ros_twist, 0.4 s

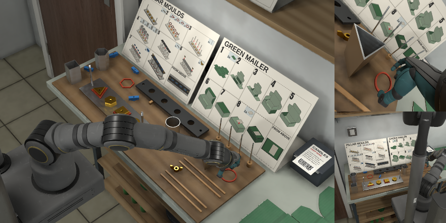R 529 -311 33, 0 0 -100, 100 0 0, 41, tips 13 3 98, 13 76 99, 5 36 62. Base. Camera -308 -939 1349, 47 53 -71, 75 -66 1

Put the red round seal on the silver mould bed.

twist: {linear: {x: 0.000, y: 0.001, z: -0.032}, angular: {x: 0.00, y: 0.00, z: 0.00}}
gripper: {position: 0.041}
thumb: {thumb_x: 0.000, thumb_y: 0.000, thumb_z: 0.000}
index: {index_x: 0.000, index_y: 0.000, index_z: 0.000}
middle: {middle_x: 0.000, middle_y: 0.000, middle_z: 0.000}
cmd_vel: {linear: {x: 0.000, y: 0.000}, angular: {z: 0.000}}
